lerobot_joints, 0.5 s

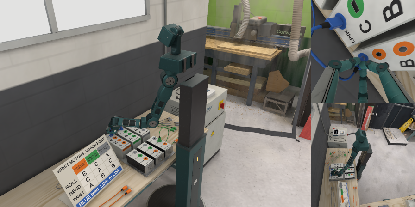R joints -45 15 86 -57 -94 -73, 483 210 144, 45 -1 -89, -43 88 -22, 7, tips 0 -17 152, -2 -1 147, -14 8 152. Torso joints 826. Base. Camera -778 1187 1252, 56 -68 -48, -78 -63 -2
{"j1.pos": -45.4, "j2.pos": 14.7, "j3.pos": 86.2, "j4.pos": -57.3, "j5.pos": -94.3, "j6.pos": -72.7, "grip.pos": 5, "thumb_x.pos": 0.0, "thumb_y.pos": -16.7, "thumb_z.pos": 151.7, "index_x.pos": -2.0, "index_y.pos": -1.2, "index_z.pos": 147.0, "middle_x.pos": -14.5, "middle_y.pos": 8.4, "middle_z.pos": 151.6, "t1.pos": 826.0, "forward.pos": 0.0, "left.pos": 0.0, "turn_left.pos": 0.0}

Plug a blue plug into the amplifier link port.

{"j1.pos": -45.4, "j2.pos": 14.8, "j3.pos": 85.3, "j4.pos": -57.2, "j5.pos": -93.9, "j6.pos": -72.0, "grip.pos": 0, "thumb_x.pos": 0.0, "thumb_y.pos": 1.3, "thumb_z.pos": 141.6, "index_x.pos": -12.6, "index_y.pos": -7.7, "index_z.pos": 138.3, "middle_x.pos": 7.6, "middle_y.pos": -6.2, "middle_z.pos": 137.0, "t1.pos": 825.9, "forward.pos": 0.1, "left.pos": 0.0, "turn_left.pos": 0.0}
